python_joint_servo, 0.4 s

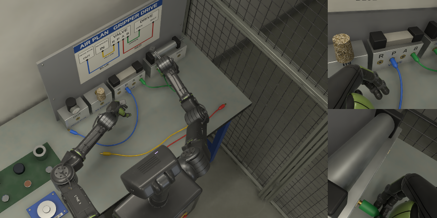R joints 42 45 -13 63 19 -89 85, 543 -576 54, 22 20 -95, -5 -98 -21, 5, tips 14 35 125, 24 59 126, 6 51 126, -10 40 59, -21 40 53. L joints 79 -5 -91 72 62 -45 91, 479 -262 125, -28 -60 -75, -96 20 19, 30, tips 15 -24 124, 24 -69 125, 6 -69 125, -10 -40 66, -21 -39 60. Torso joints 466. Base. Camera -229 342 1856, 30 -38 -88, -70 -71 6
right.servo_j([0.736, 0.783, -0.227, 1.092, 0.339, -1.554, 1.477])
right.gripper.move(0.005)
right.move_thumb(0.014, 0.035, 0.125)
right.move_index(0.024, 0.059, 0.126)
right.move_middle(0.006, 0.051, 0.126)
right.move_ring(-0.010, 0.040, 0.059)
right.move_little(-0.021, 0.040, 0.053)
left.servo_j([1.383, -0.090, -1.589, 1.257, 1.077, -0.791, 1.589])
left.gripper.move(0.030)
left.move_thumb(0.015, -0.024, 0.124)
left.move_index(0.024, -0.069, 0.125)
left.move_middle(0.006, -0.069, 0.125)
left.move_ring(-0.010, -0.040, 0.066)
left.move_little(-0.021, -0.039, 0.060)
torso.move(0.466)
base.move(0.000, 0.000, 0.000)

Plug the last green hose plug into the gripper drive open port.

right.servo_j([0.799, 0.754, -0.252, 1.013, 0.317, -1.530, 1.460])
right.gripper.move(0.000)
right.move_thumb(0.017, 0.055, 0.118)
right.move_index(0.023, 0.050, 0.122)
right.move_middle(0.005, 0.041, 0.121)
right.move_ring(-0.010, 0.042, 0.057)
right.move_little(-0.021, 0.042, 0.051)
left.servo_j([1.381, -0.093, -1.589, 1.244, 1.086, -0.787, 1.577])
left.move_thumb(0.014, -0.024, 0.124)
left.move_middle(0.007, -0.070, 0.125)
left.move_little(-0.021, -0.039, 0.059)
base.move(0.000, 0.000, -0.001)
